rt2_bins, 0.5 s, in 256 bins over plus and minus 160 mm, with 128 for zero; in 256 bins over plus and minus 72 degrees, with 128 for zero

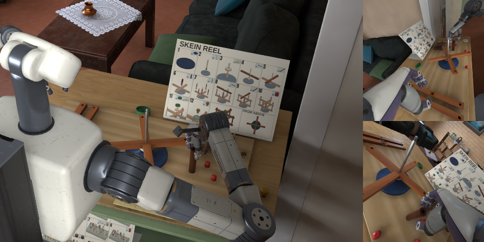R 495 -235 826, 0 0 -100, 79 62 0, 38, tips 15 20 124, 24 73 125, 7 73 125, -10 40 66, -21 39 59. L 457 251 931, -22 -27 -94, -78 62 0, 35, tips 15 -22 124, 24 -72 125, 6 -72 126, -10 -40 66, -21 -39 60. Base. Camera -631 -614 1928, 72 28 -64, 40 -92 6

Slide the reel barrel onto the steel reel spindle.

0 128 128 128 128 128 128 182 128 132 128 128 125 128 128 123 128 128 128 128 128 128 128 128 128 128 128 128 128 162 128 128 128 128 128 128 128 128 128 128 128 128 128 128 128 128 128 128
